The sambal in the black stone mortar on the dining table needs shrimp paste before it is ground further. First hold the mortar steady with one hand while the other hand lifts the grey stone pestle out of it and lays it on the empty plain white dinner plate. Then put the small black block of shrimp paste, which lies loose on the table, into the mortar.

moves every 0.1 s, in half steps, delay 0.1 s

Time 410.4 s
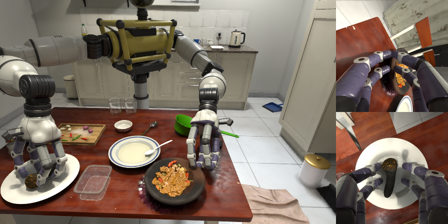C527 R375642397489597477408499540067t530454735i529546734m471546735r471454734e289554487 L534634403483551416451421462000t529510734i529487734m471482734r471519735e575592589

hold
Rt499501500
hold
hold
hold
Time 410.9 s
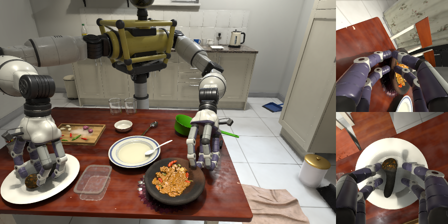C527 R375642397489597477408499540066t529454735i529546734m471546735r471454734e289554487 L534634403483551416451421462000t529510734i529487734m471482734r471519735e575592589

hold
hold
hold
Rt500501499
hold
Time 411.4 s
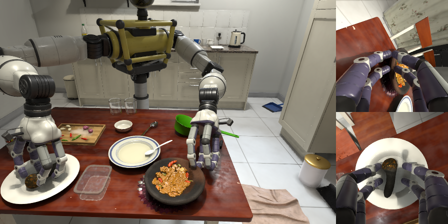C527 R375642397489597477408499540066t529454735i529546734m471546735r471454734e289554487 L534634403483551416451421462000t529510734i529487734m471482734r471519735e575592589

hold
hold
hold
Rt501500500
hold
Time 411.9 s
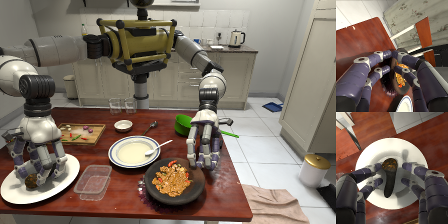C527 R375642397489597477408499540066t529455734i529546734m471546735r471454734e289554487 L534634403483551416451421462000t529510734i529487734m471482734r471519735e575592589

Rt500500501
hold
hold
hold
hold
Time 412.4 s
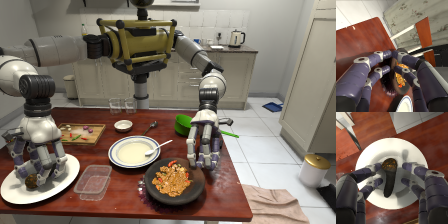C527 R375642397489597477408499540067t530454735i529546734m471546735r471454734e289554487 L534634403483551416451421462000t529510734i529487734m471482734r471519735e575592589

hold
hold
hold
hold
hold
